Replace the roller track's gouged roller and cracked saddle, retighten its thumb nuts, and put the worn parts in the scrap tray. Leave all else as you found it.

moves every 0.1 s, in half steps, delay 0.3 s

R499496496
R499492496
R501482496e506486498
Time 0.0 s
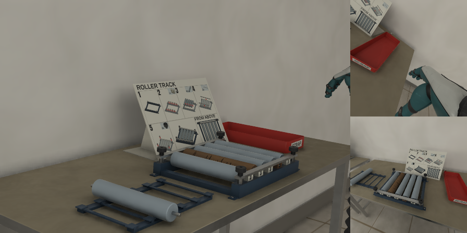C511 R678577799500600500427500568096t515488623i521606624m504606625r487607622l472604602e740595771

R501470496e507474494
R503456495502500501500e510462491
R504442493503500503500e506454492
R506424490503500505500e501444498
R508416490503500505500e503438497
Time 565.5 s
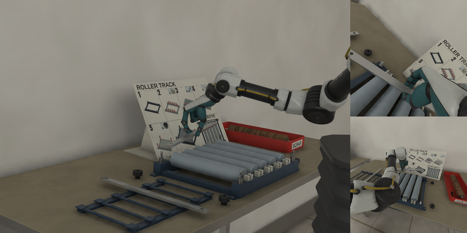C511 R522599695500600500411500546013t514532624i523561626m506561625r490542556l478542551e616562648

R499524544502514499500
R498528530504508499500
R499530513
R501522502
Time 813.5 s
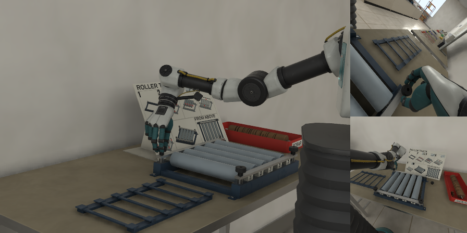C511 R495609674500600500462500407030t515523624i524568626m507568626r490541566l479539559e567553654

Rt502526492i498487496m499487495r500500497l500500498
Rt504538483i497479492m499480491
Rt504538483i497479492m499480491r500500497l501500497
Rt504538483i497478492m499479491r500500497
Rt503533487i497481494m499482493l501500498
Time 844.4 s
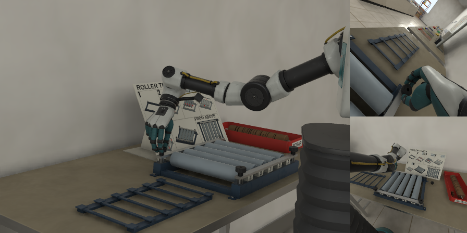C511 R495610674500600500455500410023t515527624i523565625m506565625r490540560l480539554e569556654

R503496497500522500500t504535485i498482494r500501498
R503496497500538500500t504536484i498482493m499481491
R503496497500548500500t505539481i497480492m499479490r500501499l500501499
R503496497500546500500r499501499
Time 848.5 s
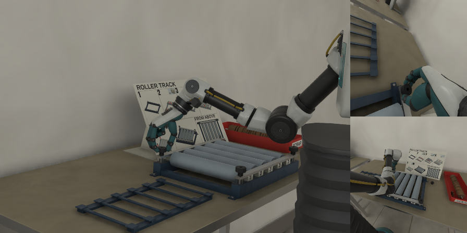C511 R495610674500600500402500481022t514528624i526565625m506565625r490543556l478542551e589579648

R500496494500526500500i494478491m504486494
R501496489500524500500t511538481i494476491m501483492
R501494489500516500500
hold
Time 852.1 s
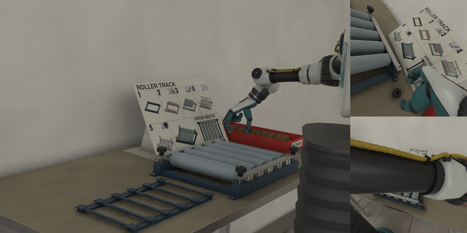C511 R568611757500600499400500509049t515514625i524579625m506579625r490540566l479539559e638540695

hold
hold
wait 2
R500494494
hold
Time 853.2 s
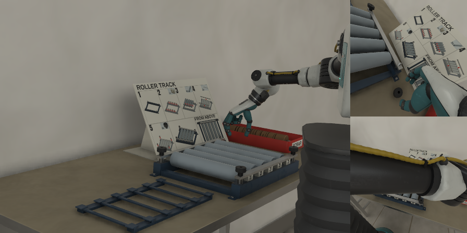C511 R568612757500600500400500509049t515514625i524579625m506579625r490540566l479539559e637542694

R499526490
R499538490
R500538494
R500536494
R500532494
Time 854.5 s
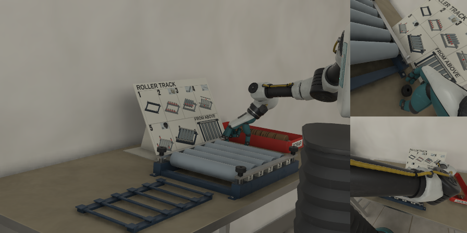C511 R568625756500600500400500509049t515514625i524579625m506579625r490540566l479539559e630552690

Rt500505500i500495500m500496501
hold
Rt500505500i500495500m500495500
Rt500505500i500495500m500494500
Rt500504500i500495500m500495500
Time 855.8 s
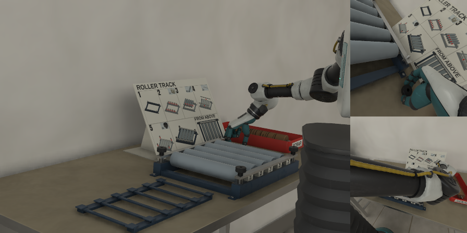C511 R568625756500600500400500509026t515525625i524565626m506567626r490540566l479539559e630552690

Rt502528490r500500497
Rt502528490i498484495m499484494r500500497l501500497
hold
Ri498485495r500500497l500500498
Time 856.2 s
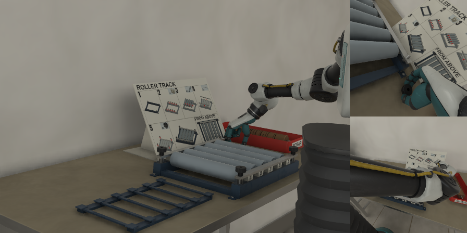C511 R568625756500600500400500509023t516528624i524566625m506567626r490540563l479539557e630552690

Rr500500497l500500498
R503488495
R503478495
R501460496t502529489r499501498l500501499
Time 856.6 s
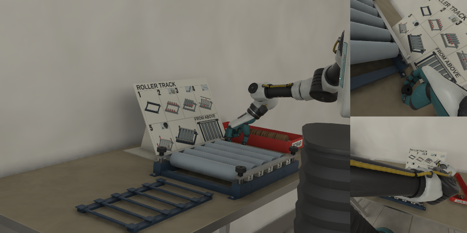C511 R568625756500600500400500509022t515528625i524565625m505566626r491540560l479539554e630552690

R501446496
R500434494500498500500
R497430490500496500500r500501499l500501499
R488432487500490500500
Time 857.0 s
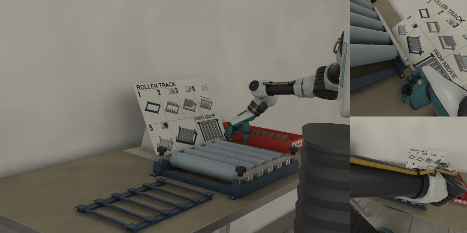C511 R568621756500600500400500509022t515528624i524565625m505566626r490540558l479540553e633550691

R481436482500480500500
R471444477500474500500r500502499l500501499
R464454472500470500500
R458470468500468500500
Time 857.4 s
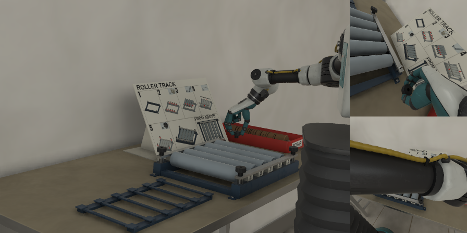C511 R566609755500600500400500505022t515528624i524565625m505566626r490541557l478541552e638541694

R453480465500468500500
R451492463500468500500
R451498463500466500500
R461506469500468500500
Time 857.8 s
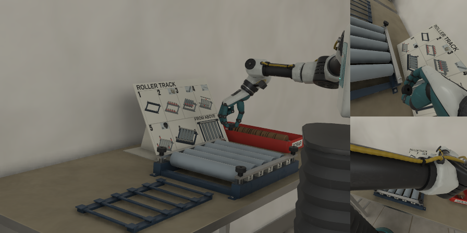C511 R559602750500600500401500485022t515528624i524565625m505566626r490543556l478542551e633542695

R476512480500472500500
R491512488500480500500
R500506492
hold
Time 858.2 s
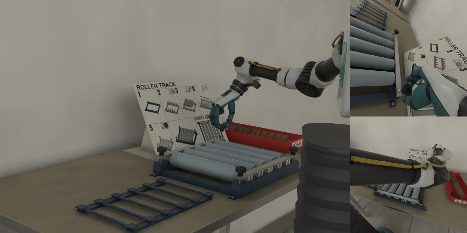C511 R550603745500600500407500464022t515528624i524565625m505566626r490543556l478542551e619548691

hold
hold
hold
R501496496
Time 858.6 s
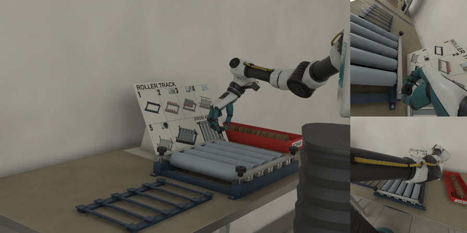C511 R549605744500600500409500458022t515528624i524565625m505566626r490543556l478542551e612548690

hold
R503496495
R508498492
R508500492
R507502494
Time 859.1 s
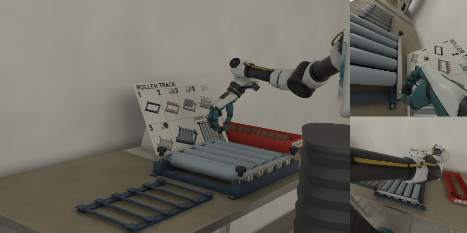C511 R549605744500600500409500458022t515528624i524565625m505566626r490543556l478542551e612548690

R503502495
hold
hold
hold
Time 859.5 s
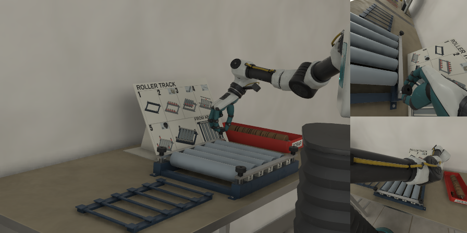C511 R550605744500600500409500458022t515528624i524565625m505566626r490543556l478542551e614549690

hold
hold
Rt502528490m501485493
R505494495
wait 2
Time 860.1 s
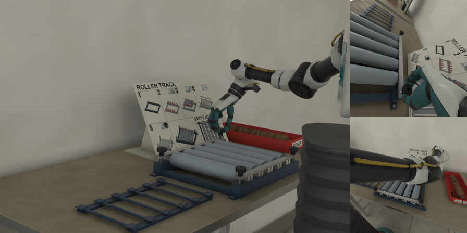C511 R550606744500600500409500458022t515528624i524565625m505566626r490543556l478542551e614549690

hold
R503498495
R503500495
R501502496
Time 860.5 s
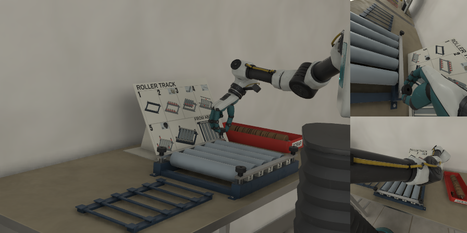C511 R551606744500600500409500458022t515528624i525565625m507566626r490543556l478542551e614549690

R501504496
R503506495
R503508495
R503510495
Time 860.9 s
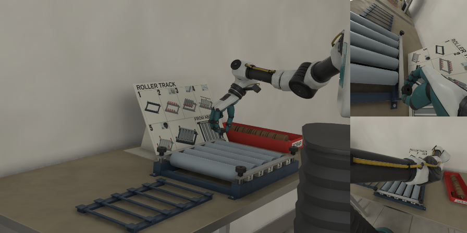C511 R551606744500600500409500458022t515528625i525564625m507566625r490543556l478542551e614549690

R503512495
R503512495
hold
hold
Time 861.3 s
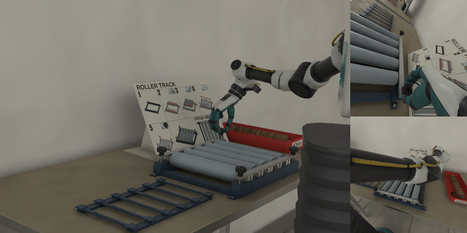C511 R551606744499600500409500458022t515527625i524564625m507566625r490543556l478542551e613549690

R501506496
R501502496
R501500496
R503498495t503529490m499486495
R500496494
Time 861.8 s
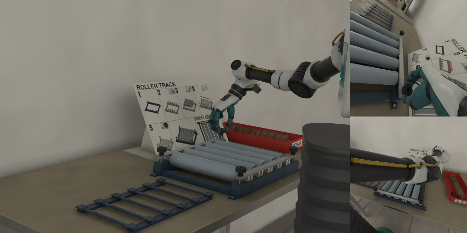C511 R551606744499600500409499458022t515527625i524564625m507566625r490543556l478542551e613549690

hold
hold
R500498494
R500500494
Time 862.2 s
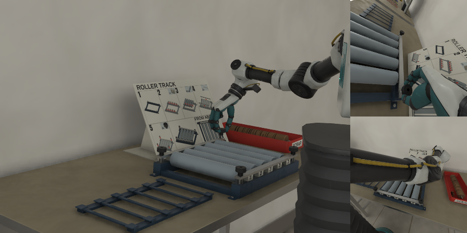C511 R550606744500600500409500458022t515527625i524564625m507566625r490543556l478542551e614549690

hold
R501502496t504529489
hold
hold
hold
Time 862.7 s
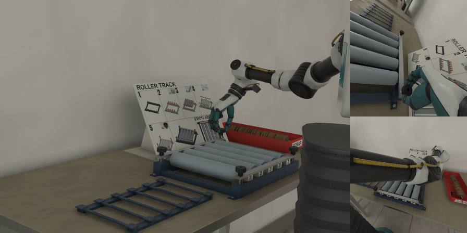C511 R550606744500600500409500458022t515527625i524564625m507566625r490543556l478542551e613549690

hold
R500498494
R500496494
R500494494
R501492496
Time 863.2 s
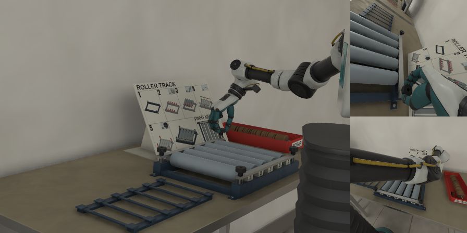C511 R550606744500600500409500458022t515527624i525564625m507566625r490543556l478542551e613549690

R502490493
hold
hold
R503496495
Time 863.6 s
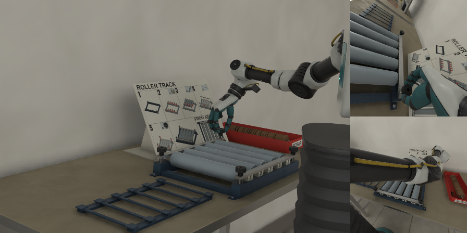C511 R550606744500600500409500458022t515527624i525564625m507566625r490543556l478542551e613549690

R503500495
hold
R503500495
R503500495
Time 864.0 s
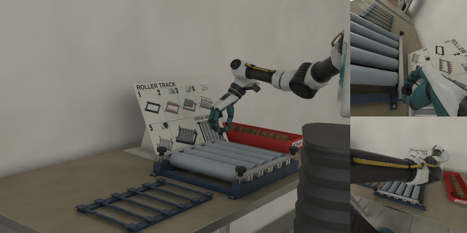C511 R550606744500600500409500458022t515527624i525564625m507566625r490543556l478542551e614549690

hold
hold
hold
R503498495
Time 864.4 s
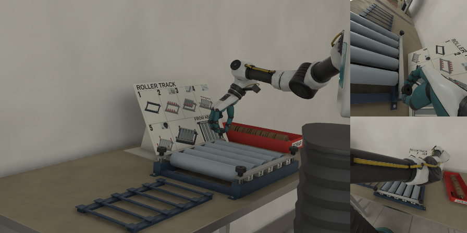C511 R550607744500600500409500458022t515528624i525564625m507566625r490543556l478542551e614549690

R503500495
R503502495
R503502495
R502502493
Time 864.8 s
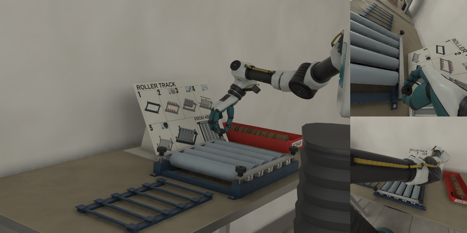C511 R550607744500600500409500458022t515528624i525564625m507566625r490543556l478542551e614549690

R500500494
hold
R503496495
hold
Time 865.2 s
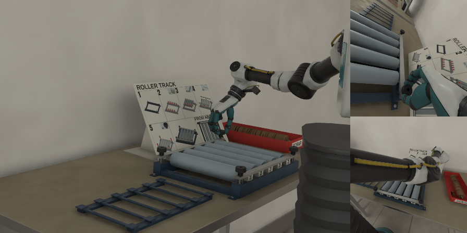C511 R550608744500600500409500458022t515528624i525564625m507566625r490543556l478542551e613549689

hold
R503496495500512500500t505533487i497483494m499483493
R503498495500526500500t506539482i496480492m499479490
R503498497500544500500t506540481
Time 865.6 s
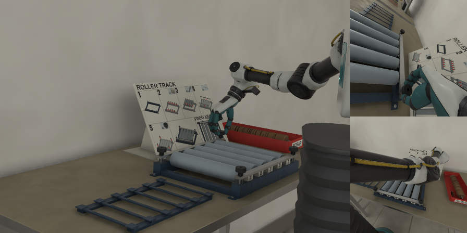C511 R550608744500600500409500458022t515528624i524564625m507566625r490543556l478542551e612549689

R503498497500556500500t506541481i496479492
R503498495500564500500
R503498495500566500500
R503498495500564500500
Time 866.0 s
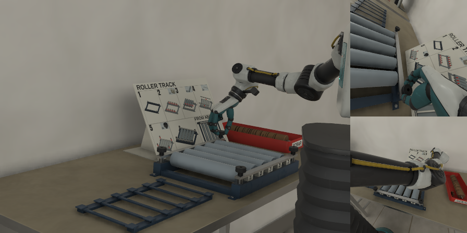C511 R550609744500600500404500472022t515528624i524564625m507566625r490543556l478542551e620551690

R500498494500564500500
R500498494500566500500
R500498494500566500500
R500498494500564500500
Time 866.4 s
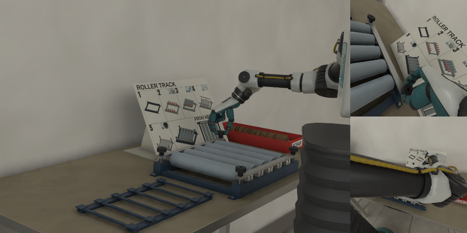C511 R550609744500600500401500513022t515528624i524564625m508566625r490543556l478542551e635548692

R501498496502566499500
R501498496502566499500
R501498496500566500500
R501498496500566500500
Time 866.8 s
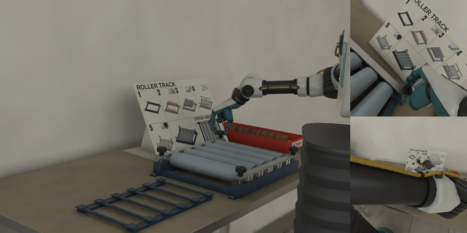C511 R550609744500600499415500552022t514528624i524564625m508567625r490543556l478542551e640550690

R501498496500566500500
R501498496499568498500t508540481m497478490
R501498496499566498500
R501498496499566498500
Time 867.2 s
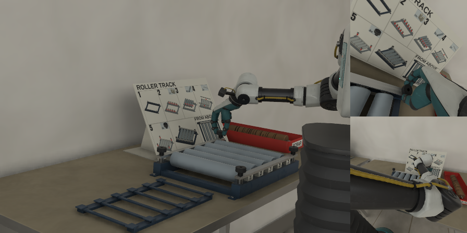C511 R550609744499600500444500583022t515528624i524564625m508567625r490543556l478542551e636560685

R501498496499566498500
R499498496499566498500t503539481m502481491
R498498494499566498500
R498498494500564500500t501539481
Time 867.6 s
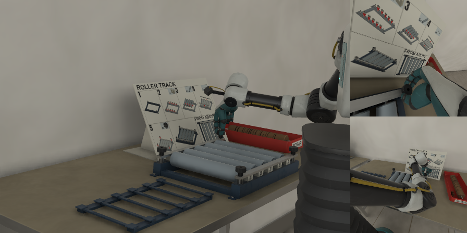C511 R550609744499600500484500599021t519529624i523565625m503565625r490543556l478542551e625569678

R498498494500566500500
R499498496499566498500
R499498496499566498500t500539481
R499498496499566498500
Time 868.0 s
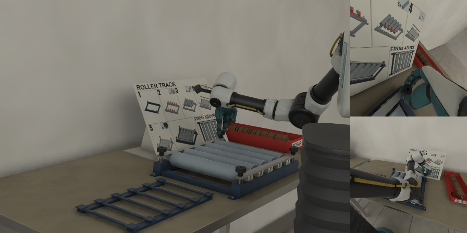C511 R550609744499600500526500597021t519529624i523565625m505565625r490543556l478542551e609572672

R499498496500562500500
R501498496500554500500
R500498494500540500500
R500498494498522499500
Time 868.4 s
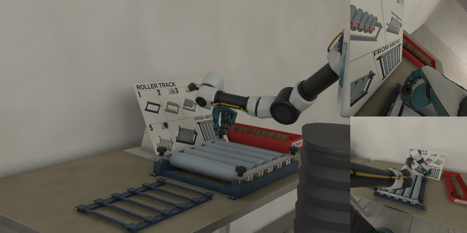C511 R550609744500600500564500577021t517528624i523565625m505565625r490543556l478542551e594567669

R500498494498510499500
hold
hold
Rt502539482
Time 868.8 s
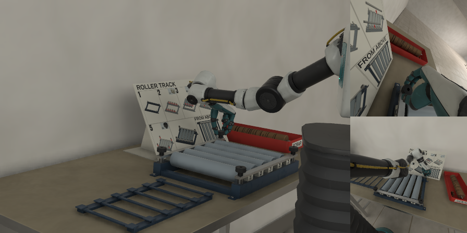C511 R549609744500600500583500556021t516529624i523565625m505566625r490543556l478542551e583558669

R502498493t500521493i499489496m500489496
R504498493t501500500i500499500m500499500
R505498495500492500500t500498500i500502500m500502500
R505498495500476500500t500496500i499504500m500504500
R503498495500456500500t499490500i499510500m500510500r500499502l500499501
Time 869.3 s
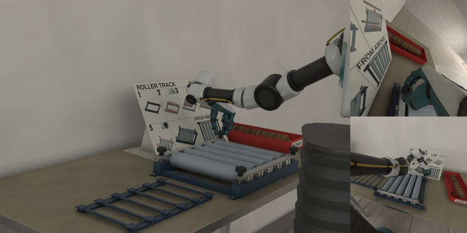C511 R549609744500600500583500555022t516529624i524565625m505566625r490543556l478542551e582557669

R503496495500436500500t499487499i499514499m501514499r500497503l501497503
R503494497501424502500t499491500i500509500m501507500r500498506l501498505
R503494497501418502500t499497500i500502500r500499504
R503496497500418500500m500498500l500500502
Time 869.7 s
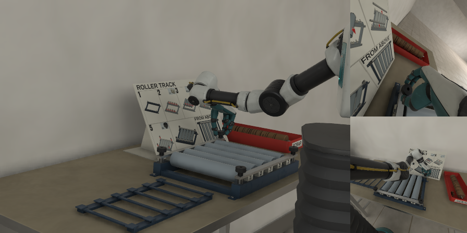C511 R550609744501600500575500566033t516523624i523571626m505571626r490543556l478541551e588563669

R501496498500418500500r500500502l500500503
R499496498498418501500t500501500
R499494498498418501500r500500502l500500503
R499496498501418502500r500500502
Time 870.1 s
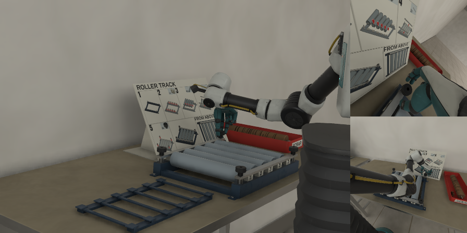C511 R550609744500600500532500595048t515515624i523578625m506579625r490541561l479539556e607572671

R501496498501418502500r500500502
R501496498499418502500r500500502
R502494499498420501500
R500494500499420502500
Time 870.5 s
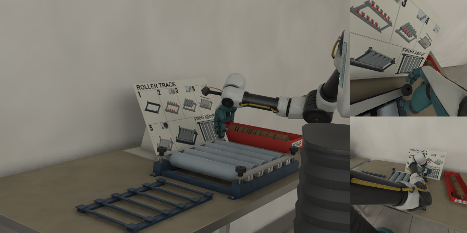C511 R550609744501600500479500598047t515515624i523578625m506578625r490541564l479539559e625569679

R500494500501420502500
R501494502501420502500
R501496502500426500500
R501494502498430501500
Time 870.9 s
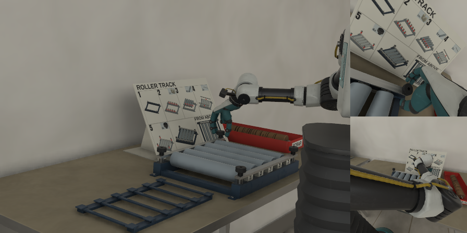C511 R550609743501600500431501573047t515515624i523578625m506578625r490541566l479539559e638557687

R500496500498432501500
R502494499500430500500
R499496498500428500500
R499494498501428502500
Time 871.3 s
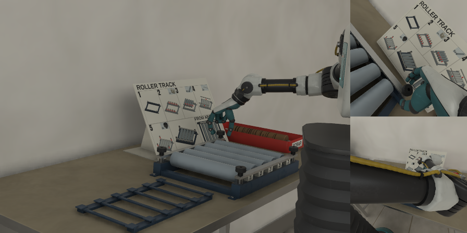C511 R550609744501600500405501531047t515515624i523578625m506578625r490541566l479539559e638549691

R499496496499432502500
R501496496500444500500
R500496492500460500500
hold
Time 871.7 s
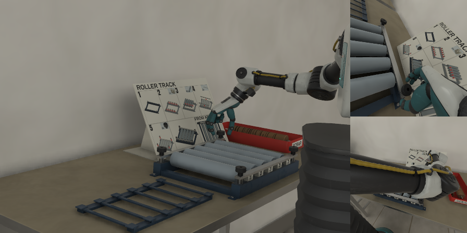C511 R550609744500600500401500486047t515516624i523578625m506578625r490541566l479539559e626551691

hold
R505496497501500498500
hold
hold
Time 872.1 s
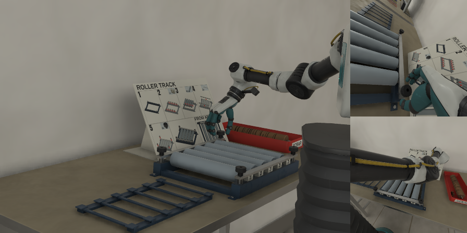C511 R549609744499600499409499458047t515516624i523578625m506578625r490541566l479539559e611549689

Rt500505500i501495500m500495500
hold
Rt500505500i500495500m500495500
Rt500504500i500495500m500495500
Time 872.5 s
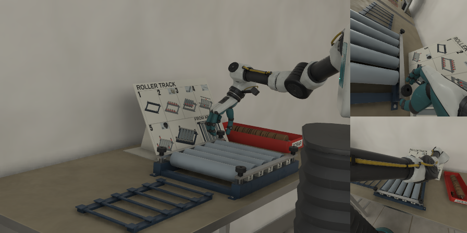C511 R550609744500600500409500458047t515516624i523578625m506578625r490541566l479539559e610549689

Rt500504500i500495500m500495500
Rt500504500i500495500m500495500
Rt500504500i500495500m500495500
Rt500501500i500495500m500495500
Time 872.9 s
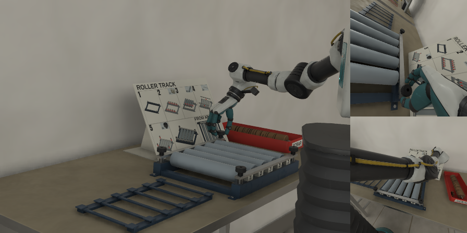C511 R549609744500600500409500458035t515521624i524572625m506572625r490541566l479539559e610549689

Rt500499500i500497500m500495500
Rt500508499i499496499m500497499
Rt502525493i498489496m500491496r500500498l500500498
Rt504538484i497482493m500485492r500500497l501500497
